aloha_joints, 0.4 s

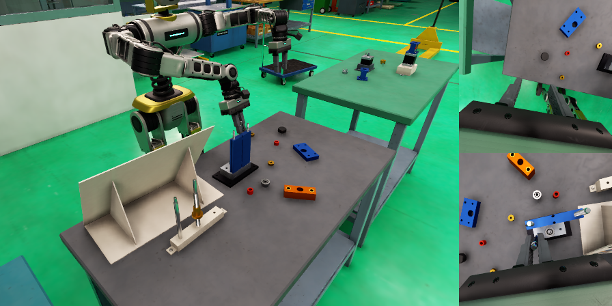R joints 92 18 -108 98 -112 70 -92, 478 -33 174, 34 0 -94, -1 -100 0, 11. L joints 107 83 -100 119 -89 89 -144, 378 364 291, 14 0 -99, 0 -100 0, 55. Torso joints 483. Base. Camera 1089 -788 703, -56 63 -55, 75 66 0
[1.870, 1.446, -1.743, 2.069, -1.560, 1.549, -2.517, 0.50, 1.603, 0.323, -1.893, 1.718, -1.955, 1.220, -1.612, 0.10, 0.483, 0.000, 0.000, 0.000]

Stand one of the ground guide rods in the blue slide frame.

[1.870, 1.446, -1.743, 2.069, -1.560, 1.549, -2.517, 0.50, 1.593, 0.320, -1.899, 1.713, -1.963, 1.215, -1.610, 0.00, 0.483, 0.000, 0.000, 0.000]
